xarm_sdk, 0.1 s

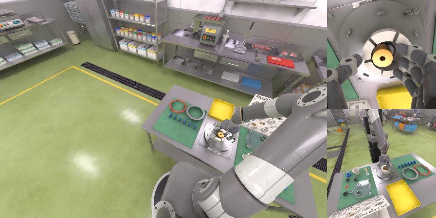R 535 -88 98, 0 0 -100, 35 94 0, 75, tips 0 -52 175, 30 37 178, 0 46 178, -30 38 178. Base. Camera 8 187 910, 55 25 -80, 41 -91 0
arm.set_servo_cartesian([535.3, -88.3, 98.1, 179.9, 0.0, 159.8])
arm.set_gripper_position(417)
arm.move_thumb(0.0, -52.1, 175.4)
arm.move_index(30.3, 36.6, 177.7)
arm.move_middle(0.0, 46.0, 178.1)
arm.move_ring(-30.3, 38.4, 177.7)
base.move(0.0, 0.0, 0.0)

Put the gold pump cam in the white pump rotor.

arm.set_servo_cartesian([535.3, -88.3, 97.0, 179.9, -0.1, 159.8])
arm.set_gripper_position(347)
arm.move_thumb(0.0, -43.1, 175.4)
arm.move_index(30.3, 43.6, 177.7)
arm.move_middle(0.0, 41.7, 177.9)
arm.move_ring(-30.3, 46.5, 177.6)
